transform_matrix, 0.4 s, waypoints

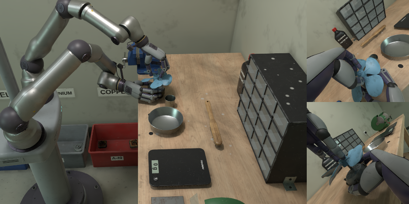R 620 -9 40, 96 17 -21, 19 -98 11, 71, tips 17 9 137, 26 95 138, 6 97 138, -15 92 134. L 622 -10 126, 0 -6 -100, -95 30 -2, 30, tips 17 -28 137, 25 -75 138, 6 -75 138, -11 -31 88. Camera 445 -1149 896, 11 77 -63, 99 -15 0
right matrix: 0.187 0.192 0.963 0.620 0.142 -0.976 0.167 -0.009 0.972 0.106 -0.210 0.040; gripper: 0.071; thumb: 0.017 0.009 0.137; index: 0.026 0.095 0.138; middle: 0.006 0.097 0.138; ring: -0.015 0.092 0.134
left matrix: -0.298 -0.955 0.000 0.622 -0.953 0.297 -0.056 -0.010 0.053 -0.017 -0.998 0.126; gripper: 0.030; thumb: 0.017 -0.028 0.137; index: 0.025 -0.075 0.138; middle: 0.006 -0.075 0.138; ring: -0.011 -0.031 0.088

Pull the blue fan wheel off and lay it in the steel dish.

right matrix: 0.188 0.194 0.963 0.619 0.140 -0.976 0.169 -0.009 0.972 0.103 -0.211 0.040; gripper: 0.056; thumb: 0.019 0.048 0.129; index: 0.025 0.072 0.135; middle: 0.005 0.083 0.135; ring: -0.016 0.087 0.133
left matrix: -0.298 -0.955 0.001 0.622 -0.953 0.297 -0.056 -0.009 0.053 -0.018 -0.998 0.122; middle: 0.005 -0.075 0.138
